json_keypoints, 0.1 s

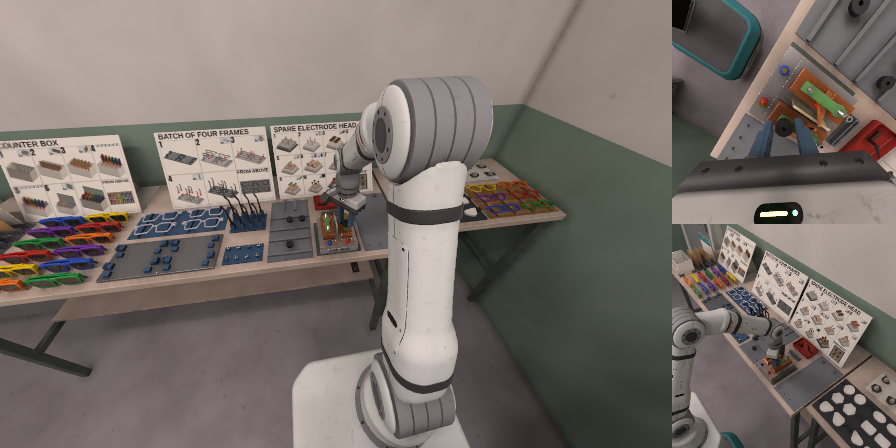R 535 13 93, 0 1 -100, 77 63 0, 31. Base. Camera 4 136 616, 70 -12 -70, -17 -99 0
{"arm": {"points": [535.5, 11.8, 212.8, 515.7, -3.4, 92.8, 554.9, 28.6, 92.9]}, "base": [0.0, 0.0, 0.000]}

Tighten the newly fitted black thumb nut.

{"arm": {"points": [535.8, 11.1, 212.6, 525.3, -11.6, 92.6, 545.2, 34.9, 92.7]}}
